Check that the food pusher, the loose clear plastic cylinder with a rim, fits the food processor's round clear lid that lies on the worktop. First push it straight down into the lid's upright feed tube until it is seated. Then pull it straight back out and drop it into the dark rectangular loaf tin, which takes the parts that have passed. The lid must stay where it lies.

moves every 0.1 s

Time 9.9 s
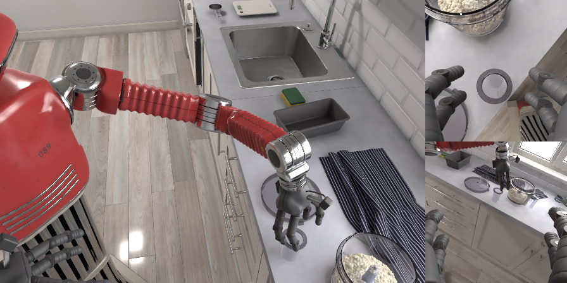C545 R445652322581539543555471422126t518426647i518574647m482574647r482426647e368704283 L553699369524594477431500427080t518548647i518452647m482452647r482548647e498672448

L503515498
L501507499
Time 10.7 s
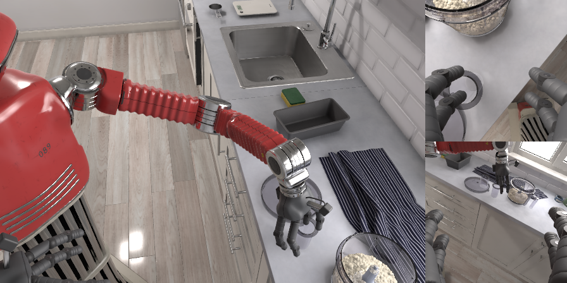C545 R445651322581539543555471422126t518426647i518574647m482574647r482426647e368704283 L554703368525594477431500427080t518548647i518452647m482452647r482548647e498673448

L504499505500498500500
L508499509500495500500e499502501
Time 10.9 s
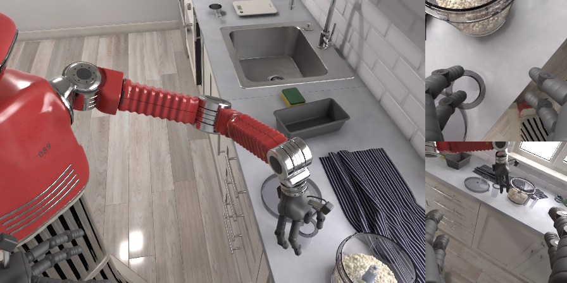C545 R445651322581539543555471422126t518426647i518574647m482574647r482426647e368704283 L555704370525594477433500426080t518548647i518452647m482452647r482548647e498673448

L513500514500493500500e499502502
L516500516500492500500
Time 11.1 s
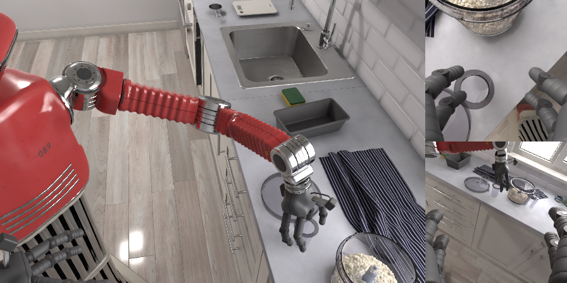C545 R445651322581539543555471422126t518426647i518574647m482574647r482426647e368704283 L558704373526594479437500422080t518548647i518452647m482452647r482548647e497674448

L517500518500492500500
L513499515500493500500
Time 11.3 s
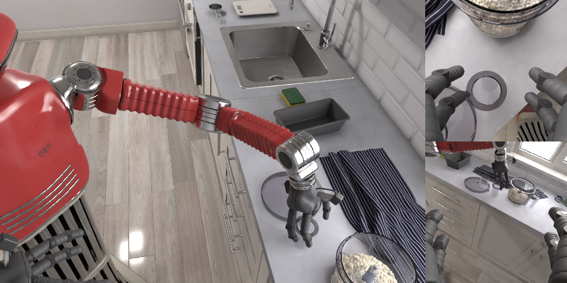C545 R445652322581539543555471422126t518426647i518574647m482574647r482426647e368704283 L562704376527594480442500419080t518548647i518452647m482452647r482548647e497673449

L509499510500495499500
L504499505
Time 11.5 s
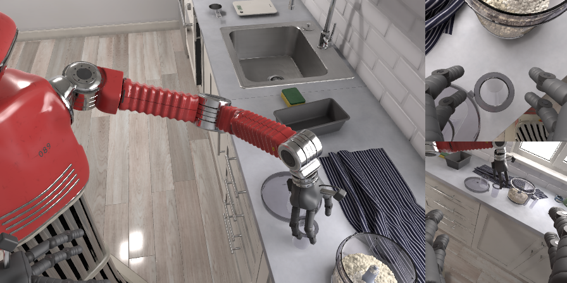C545 R445651322581539543555471422126t518426647i518574647m482574647r482426647e368704283 L563704378528594481444500417080t518548647i518452647m482452647r482548647e498673450

hold
hold
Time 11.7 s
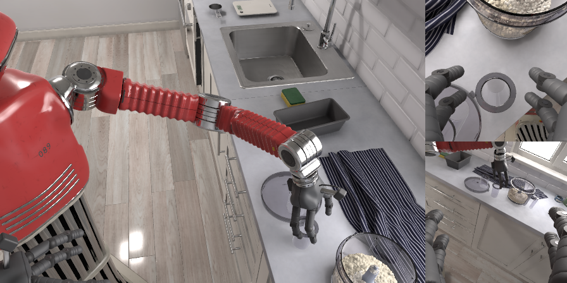C545 R445652322581539543555471422126t518426647i518574647m482574647r482426647e368704283 L564704378528594481444500417080t518548647i518452647m482452647r482548647e498673450

L499498500
hold
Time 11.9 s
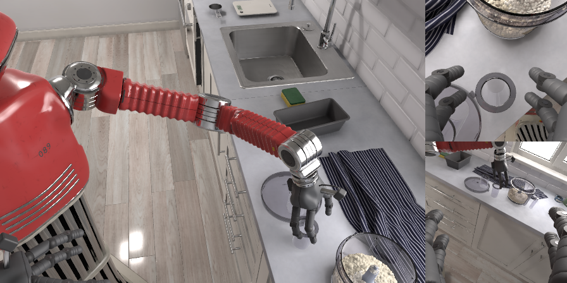C545 R445652322581539543555471422126t518426647i518574647m482574647r482426647e368704283 L564704378528594481444500417080t518548647i518452647m482452647r482548647e498673450

hold
hold
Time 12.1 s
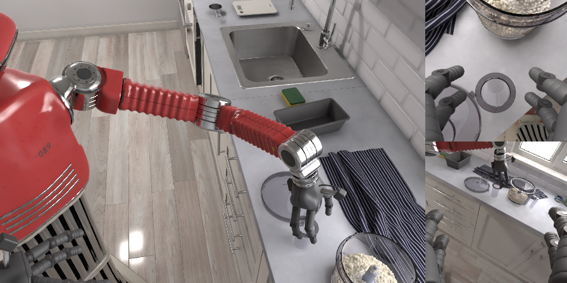C545 R445651322581539543555471422126t518426647i518574647m482574647r482426647e368704283 L564704378528594481444500417080t518548647i518452647m482452647r482548647e498673450

L499497501
hold
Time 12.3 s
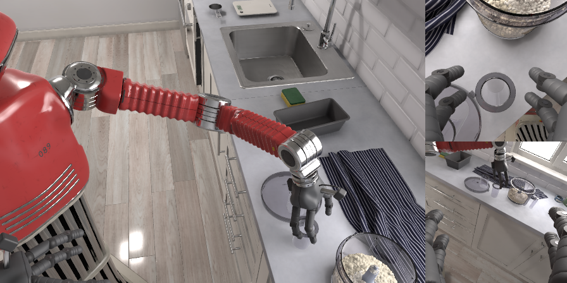C545 R445652322581539543555471422126t518426647i518574647m482574647r482426647e368704283 L564704378528594481444500417080t518548647i518452647m482452647r482548647e498673450

hold
L499498500
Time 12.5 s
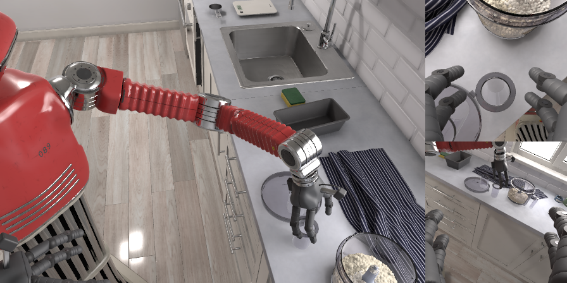C545 R445651322581539543555471422126t518426647i518574647m482574647r482426647e368704283 L564704378528594481444500417080t518548647i518452647m482452647r482548647e498673450

hold
L499499500
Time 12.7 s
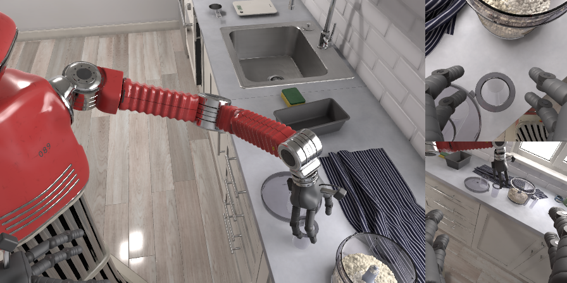C545 R445652322581539543555471422126t518426647i518574647m482574647r482426647e368704283 L564704378528594481444500417080t518548647i518452647m482452647r482548647e498673450

L499502501
L499505501
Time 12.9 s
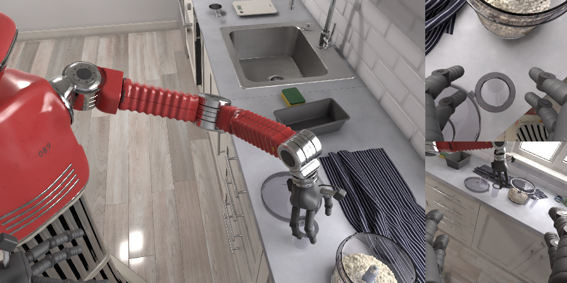C545 R445651322581539543555471422126t518426647i518574647m482574647r482426647e368704283 L563705378528594481444500417080t518548647i518452647m482452647r482548647e498673450

L500508500
L500509500
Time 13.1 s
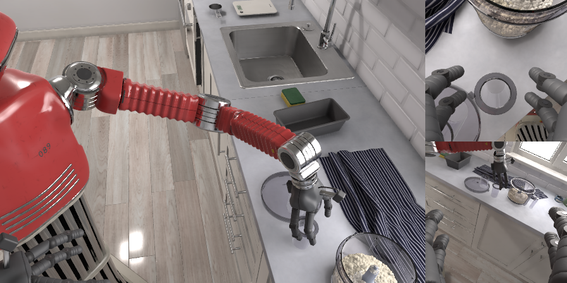C545 R445651322581539543555471422126t518426647i518574647m482574647r482426647e368704283 L564707378528594481444500417080t518548647i518452647m482452647r482548647e497674450

L499508500
L499505500
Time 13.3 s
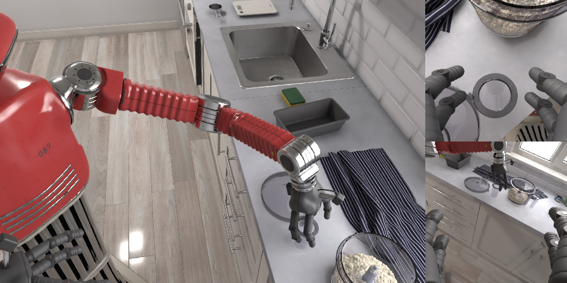C545 R445652322581539543555471422126t518426647i518574647m482574647r482426647e368704283 L564709378528594481444500417080t518548647i518452647m482452647r482548647e497674450

hold
L500499501
